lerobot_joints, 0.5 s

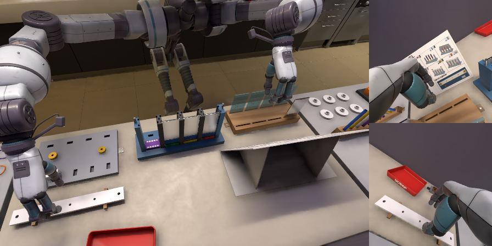R joints -12 111 42 71 101 -49 7, 820 -722 100, 3 0 -100, 98 -18 3, 59, tips 22 19 153, 30 98 155, 5 98 154. L joints 145 39 -90 105 74 -76 59, 794 58 201, 5 -1 -100, -98 18 -5, 23, tips 21 -36 153, 30 -80 155, 6 -80 155. Torso joints 278. Camera 1136 -459 669, -57 27 -78, 41 91 2
{"right_j1.pos": -11.5, "right_j2.pos": 110.7, "right_j3.pos": 42.4, "right_j4.pos": 70.8, "right_j5.pos": 100.9, "right_j6.pos": -49.4, "right_j7.pos": 7.4, "right_grip.pos": 50, "right_thumb_x.pos": 21.6, "right_thumb_y.pos": 18.7, "right_thumb_z.pos": 153.2, "right_index_x.pos": 29.8, "right_index_y.pos": 98.0, "right_index_z.pos": 154.6, "right_middle_x.pos": 5.4, "right_middle_y.pos": 98.0, "right_middle_z.pos": 154.5, "left_j1.pos": 145.3, "left_j2.pos": 39.4, "left_j3.pos": -89.8, "left_j4.pos": 105.0, "left_j5.pos": 74.2, "left_j6.pos": -76.1, "left_j7.pos": 58.5, "left_grip.pos": 19, "left_thumb_x.pos": 21.0, "left_thumb_y.pos": -36.2, "left_thumb_z.pos": 153.1, "left_index_x.pos": 29.7, "left_index_y.pos": -79.7, "left_index_z.pos": 154.6, "left_middle_x.pos": 5.8, "left_middle_y.pos": -79.7, "left_middle_z.pos": 154.7, "t1.pos": 278.0}

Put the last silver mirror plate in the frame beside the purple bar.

{"right_j1.pos": -11.7, "right_j2.pos": 110.8, "right_j3.pos": 42.3, "right_j4.pos": 70.8, "right_j5.pos": 100.9, "right_j6.pos": -49.2, "right_j7.pos": 7.5, "right_grip.pos": 50, "right_thumb_x.pos": 21.7, "right_thumb_y.pos": 18.4, "right_thumb_z.pos": 153.2, "right_index_x.pos": 29.8, "right_index_y.pos": 98.0, "right_index_z.pos": 154.6, "right_middle_x.pos": 5.4, "right_middle_y.pos": 98.1, "right_middle_z.pos": 154.4, "left_j1.pos": 143.3, "left_j2.pos": 48.8, "left_j3.pos": -89.5, "left_j4.pos": 105.6, "left_j5.pos": 74.9, "left_j6.pos": -73.2, "left_j7.pos": 50.0, "left_grip.pos": 19, "left_thumb_x.pos": 21.2, "left_thumb_y.pos": -36.4, "left_thumb_z.pos": 153.8, "left_index_x.pos": 29.7, "left_index_y.pos": -79.3, "left_index_z.pos": 154.6, "left_middle_x.pos": 5.8, "left_middle_y.pos": -79.8, "left_middle_z.pos": 154.7, "t1.pos": 279.9}
